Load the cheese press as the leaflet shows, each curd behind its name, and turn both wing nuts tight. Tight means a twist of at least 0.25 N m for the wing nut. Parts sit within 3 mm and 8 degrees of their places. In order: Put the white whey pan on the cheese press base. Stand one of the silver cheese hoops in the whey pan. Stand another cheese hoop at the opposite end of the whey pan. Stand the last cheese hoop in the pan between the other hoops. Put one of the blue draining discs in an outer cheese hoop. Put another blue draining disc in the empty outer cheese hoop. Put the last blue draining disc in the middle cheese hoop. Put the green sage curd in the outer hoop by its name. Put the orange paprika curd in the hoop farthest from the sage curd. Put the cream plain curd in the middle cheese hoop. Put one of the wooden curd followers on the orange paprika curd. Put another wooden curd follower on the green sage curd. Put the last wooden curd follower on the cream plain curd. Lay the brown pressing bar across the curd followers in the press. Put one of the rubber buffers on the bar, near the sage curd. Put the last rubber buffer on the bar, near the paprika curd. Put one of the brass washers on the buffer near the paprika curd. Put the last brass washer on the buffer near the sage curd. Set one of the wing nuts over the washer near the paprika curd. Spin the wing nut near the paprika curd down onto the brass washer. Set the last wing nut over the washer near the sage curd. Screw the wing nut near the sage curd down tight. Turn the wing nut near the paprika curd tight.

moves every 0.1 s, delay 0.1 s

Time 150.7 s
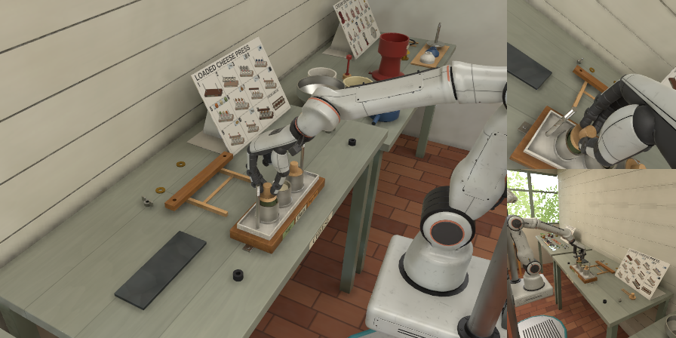C534 R510698523500600501415500553014t521548677i534583678m509584678r485561580l469559572e634605475

R501500501499499500500
R501501501498499501500
R501503501
R502504501499501501500
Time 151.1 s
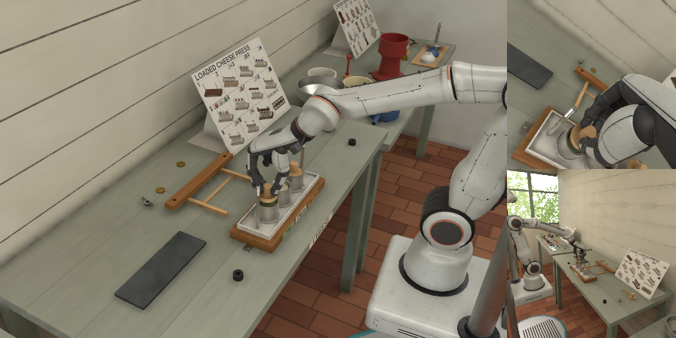C534 R510699523499600499415500552014t521548677i534583678m509584678r485561580l469559572e634605475

R501505501499501501500
R501504501499500501500
R501504501
R501504501
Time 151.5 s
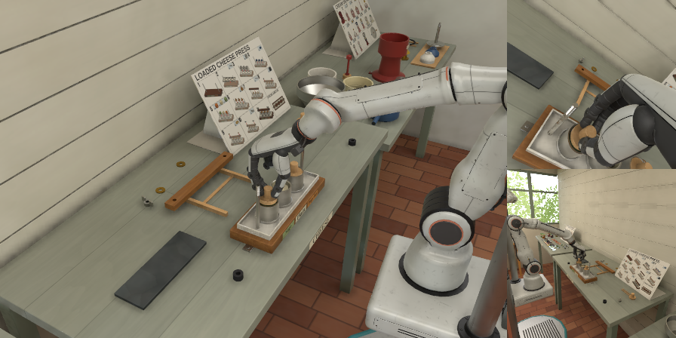C534 R510701523498600497415500553014t521548677i534583678m509584678r485561580l469559572e634605475

R501505501
R501505500
R501505500
R500504500
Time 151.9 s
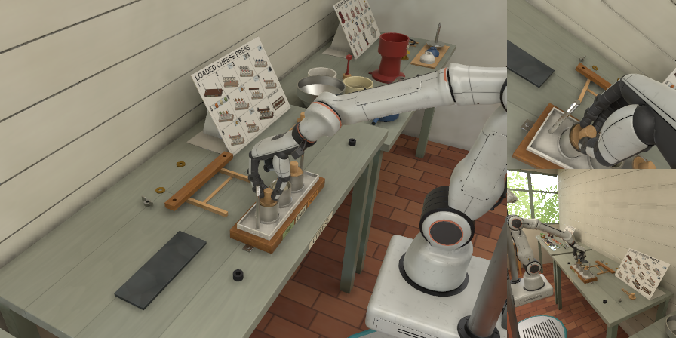C534 R510703523498600497415500552014t521548677i534583678m509584678r485561580l469559572e633605475

R500504501
hold
R500499500
hold
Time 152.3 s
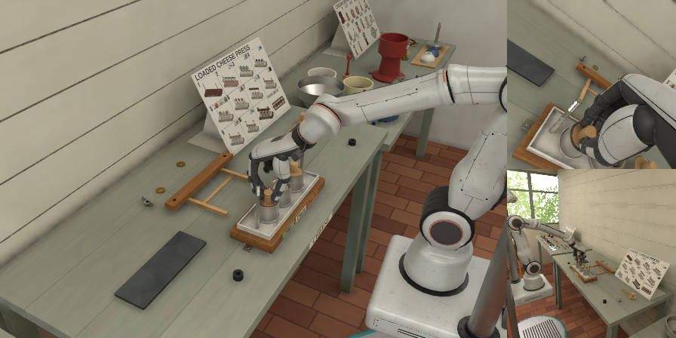C534 R510704523498600498415500552014t521548677i534583678m509584677r485561580l469559572e633605475

R501500500
hold
hold
Rt503513496m500496499
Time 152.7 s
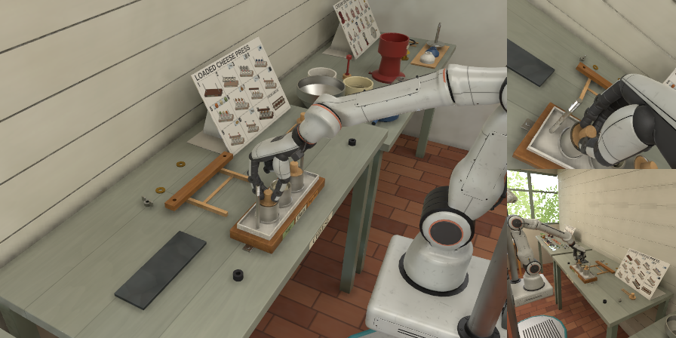C534 R510704523498600498415500552014t521548677i534583678m509584678r485561580l469559572e633605475

Rt503511497i499493498m500497499
Rt501504499i499497499m500499499
Rt500499500i500501500m500500499
Rt500499500m500501500
Rt500498500i500502500m500502500
Rt500498500i500502500m500503500
Rt500495500i500506500m500505500r500499501l500499501
Rt500492499i499510499m500510500r501496504l501497504
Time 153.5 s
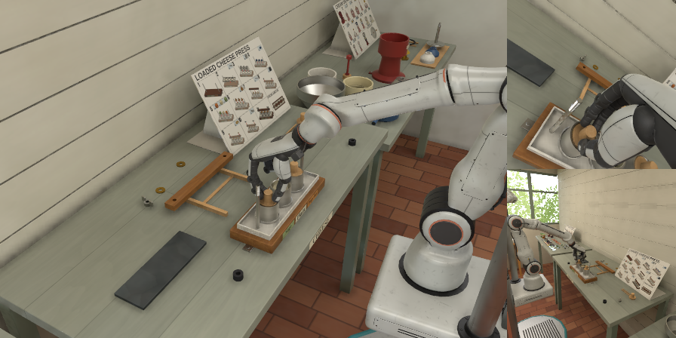C534 R510704523498600498415500552021t521544677i534586679m509587677r485561580l469559572e633605475

Rm500507500r500497509l501497508
Rl500500506
R500498501t501499500r500500504l501500503
R500488501r500500503l501500502
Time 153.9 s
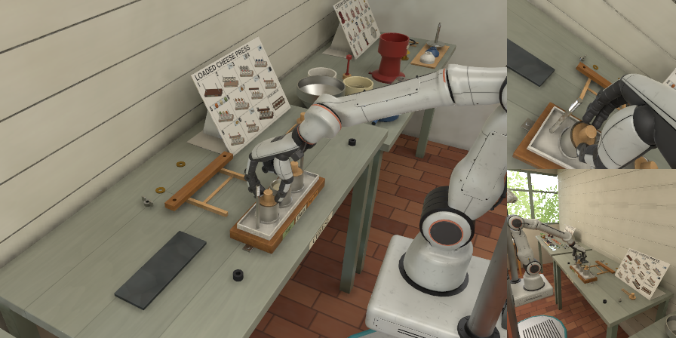C534 R510704523498600498415500552037t521537676i533595678m509595677r486558588l469557580e633605475

R500476503r500500503l501500502
R502476518r500500503l500500502
R503485536r500500503l500500503
R503493549
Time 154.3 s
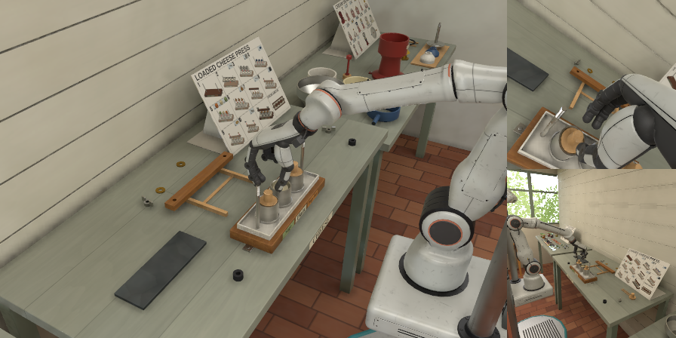C534 R511696528498600498415499552037t522537676i533595678m509595677r486557592l469556582e634605474

R504498554
R505500555l501499501
R505500555
R504500554
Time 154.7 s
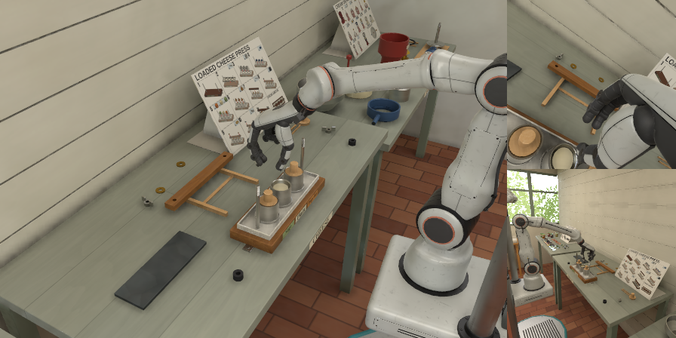C534 R513695551498600496415500552037t522537676i533595678m509595677r486557594l470556585e623603476

R505500554
R506500553
R507499554502501500500
R510500553
